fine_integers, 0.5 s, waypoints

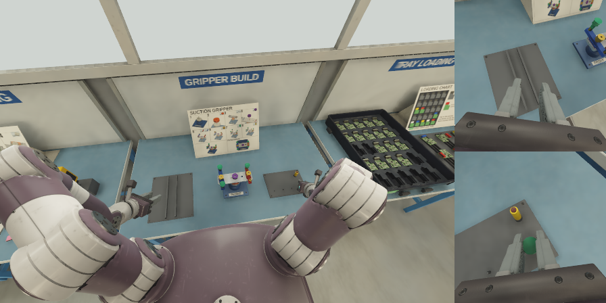R 370 -480 54, 62 -22 -75, -34 -94 0, 23. L 342 254 200, 58 -31 -75, -48 -88 -1, 32. Base. Camera 15 -13 893, 60 -9 -80, -15 -99 0
36987,-48036,5365,27870,-4823,10567,2251,34157,25432,20004,27018,-6976,10254,3217,0,0,0

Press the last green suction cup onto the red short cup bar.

40049,-32043,13432,29522,540,11150,0,34137,25507,19993,27008,-6971,10255,3217,-9,4,0
